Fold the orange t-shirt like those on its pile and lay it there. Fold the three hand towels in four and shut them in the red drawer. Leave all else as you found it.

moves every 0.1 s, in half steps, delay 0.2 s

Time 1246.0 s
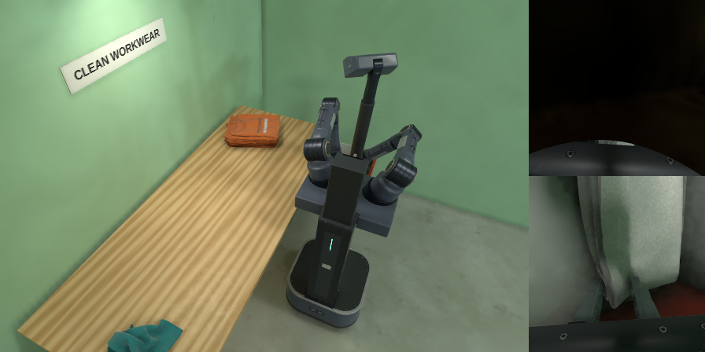C543 R653878669519588542537453580033e687766621 L614878687520588543537453580032e586749665

R489466472492500502500 L489466472493500504497
R486462470485500506500 L487460472485500508496
R486448469476500510500e516450490 L483448467476500512500
R484430463469500514503e524436481 L484432463467500515500
R487422464465500517500e527436477 L487422466465500517500
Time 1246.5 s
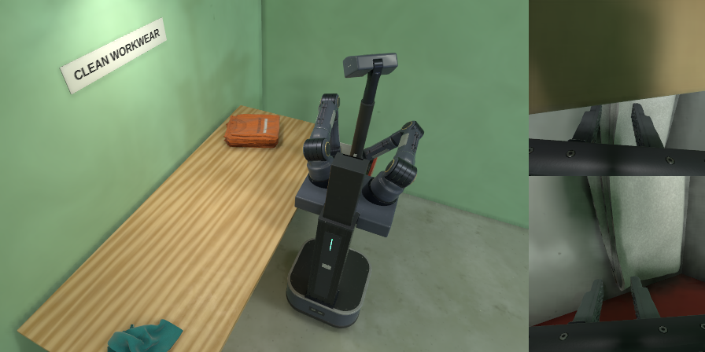C543 R650871662518591538538458582033e688759621 L611871680518591539538458582033e586741664

R487422472465500517500e530448474 L491420471465500517500
R491438482472500513500 L495434481472500513500
R495458489480500509496 L498456490482500509500
R499480494 L497480495491500504500
L498492499
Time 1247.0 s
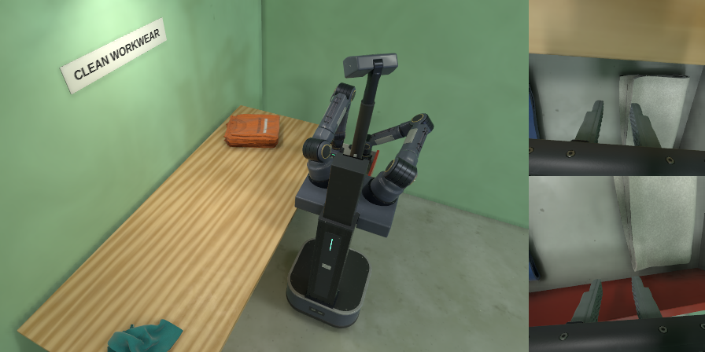C543 R646853654506599512541487590036e695746615 L608853672506599512542487590033e600719646

R498498499500500500506
hold
hold
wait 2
R503508505496500501500 L503506505496500501500
R506516515491500504500 L508516515491500504500
